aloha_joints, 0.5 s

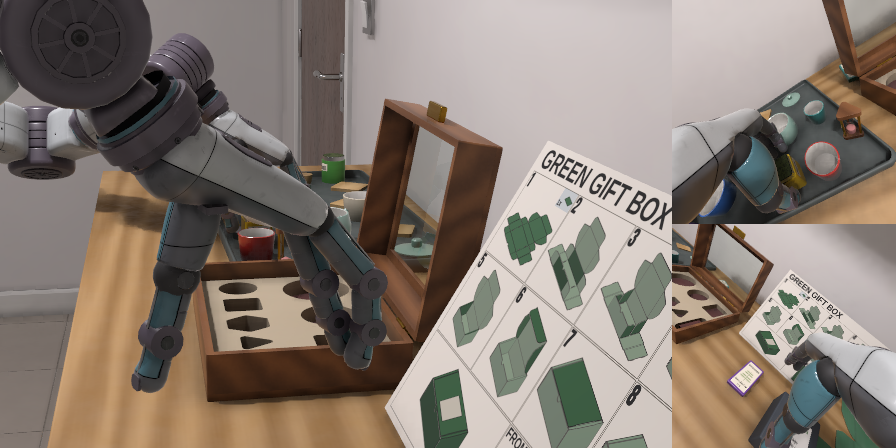R joints 96 93 -52 102 97 -65 -5, 640 -601 164, 0 0 -100, 97 26 0, 119, tips 21 -14 152, 30 130 154, 6 130 155. L joints 88 49 -48 120 44 -94 57, 725 202 49, 0 0 -100, -100 -7 0, 64, tips 22 -16 153, 30 -100 155, 6 -100 154. Torso joints 357. Base. Camera 582 -1235 423, 17 95 -26, 98 -17 1
[1.529, 0.854, -0.840, 2.098, 0.767, -1.639, 0.992, 0.54, 0.022, -0.016, 0.153, 0.030, -0.100, 0.155, 0.006, -0.100, 0.154, 1.674, 1.616, -0.900, 1.777, 1.692, -1.128, -0.093, 1.00, 0.021, -0.014, 0.152, 0.030, 0.130, 0.154, 0.006, 0.130, 0.155, 0.357, 0.000, 0.000, 0.000]

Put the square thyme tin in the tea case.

[1.530, 0.852, -0.840, 2.097, 0.766, -1.639, 0.992, 0.25, 0.021, -0.034, 0.153, 0.030, -0.083, 0.155, 0.006, -0.085, 0.154, 1.674, 1.616, -0.900, 1.777, 1.692, -1.128, -0.093, 1.00, 0.021, -0.013, 0.152, 0.030, 0.130, 0.154, 0.006, 0.130, 0.155, 0.357, 0.000, 0.000, 0.000]
